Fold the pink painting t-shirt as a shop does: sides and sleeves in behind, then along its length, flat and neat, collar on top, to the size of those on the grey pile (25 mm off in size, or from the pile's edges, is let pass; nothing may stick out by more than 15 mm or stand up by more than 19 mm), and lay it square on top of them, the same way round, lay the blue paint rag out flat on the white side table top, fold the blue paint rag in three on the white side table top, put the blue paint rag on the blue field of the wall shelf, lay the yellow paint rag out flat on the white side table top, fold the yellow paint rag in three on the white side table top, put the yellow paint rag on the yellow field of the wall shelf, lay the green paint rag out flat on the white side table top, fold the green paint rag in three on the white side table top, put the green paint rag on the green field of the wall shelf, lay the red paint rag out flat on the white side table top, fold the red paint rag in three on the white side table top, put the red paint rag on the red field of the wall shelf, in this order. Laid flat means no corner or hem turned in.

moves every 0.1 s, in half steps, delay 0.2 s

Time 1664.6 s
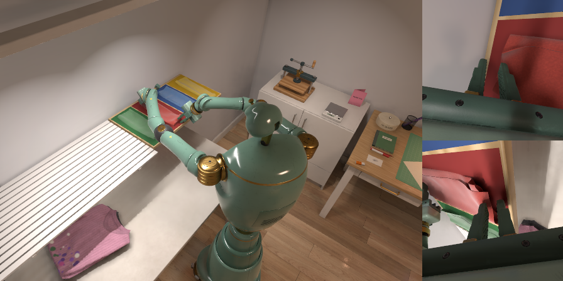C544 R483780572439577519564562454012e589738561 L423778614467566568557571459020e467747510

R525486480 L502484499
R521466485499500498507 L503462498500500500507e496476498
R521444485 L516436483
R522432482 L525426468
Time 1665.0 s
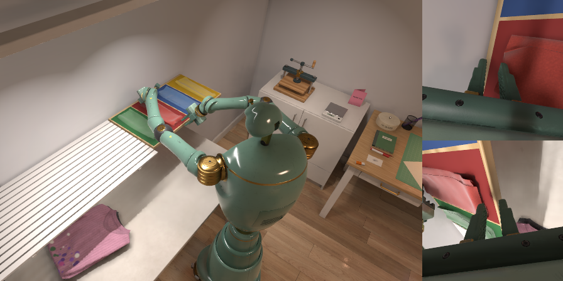C544 R488777568439577519564562455028e594735564 L423775614467566568557571459020e467745510

R515452486 L517450475
L506482491
hold
hold
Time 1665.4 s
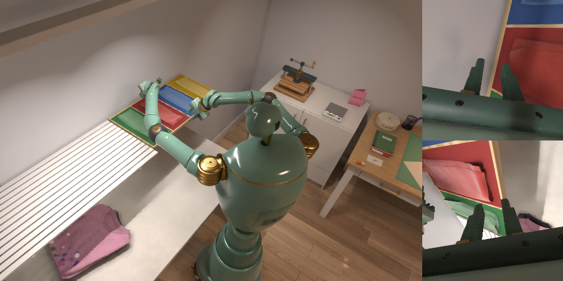C544 R491767565439577518564562454028e597729565 L426764610466566568557571459027e461741504

hold
hold
hold
hold
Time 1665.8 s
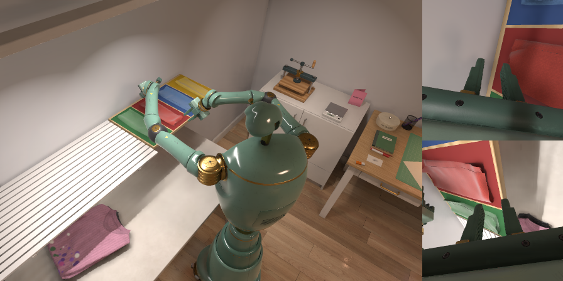C544 R491767565439577518564561454028e597729565 L426765610467566568557571459027e461741504

hold
hold
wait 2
R500498500
hold
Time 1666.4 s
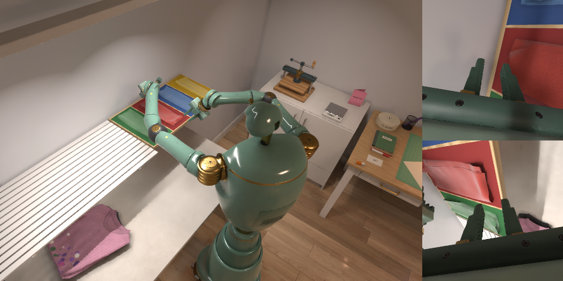C544 R491767565439577518565561454028e597729565 L426765610467566568557571459027e461741504

hold
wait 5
R478506502504502502479 L515512493499500498480
R454512505507504503500 L529526486500502496500
R439514505508504502500 L534532483
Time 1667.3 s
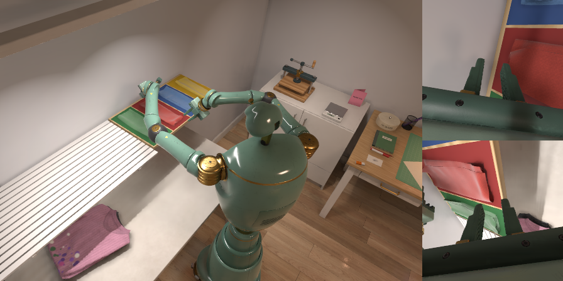C544 R491767566439577518565561454028e596729565 L426765610467566568557571459027e461741504

R439512505508504502500 L530534484501502497500
R439512505509504504500 L520544497501502497500
R445516506508504505500 L506550510
R467536504504504502500 L497538521
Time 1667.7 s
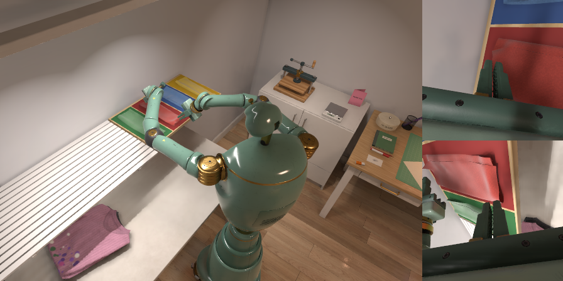C544 R478771567439575525562565456004e582733556 L433772607469566568558570458004e458746499

R489554502 L492518529
R500544500 L493506530
R502524499501500502500e501508502 L493502530
R501510497 L492500529
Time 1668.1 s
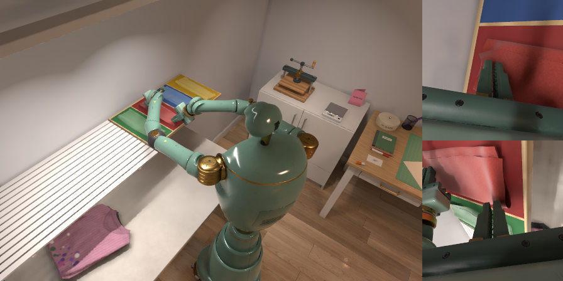C544 R471778568439574528561566457004e578738552 L432780611470567568558569458004e461748503

R499498498 L493502526
R499466498 L492504521500500500497
R504434502 L495506515
R521448527
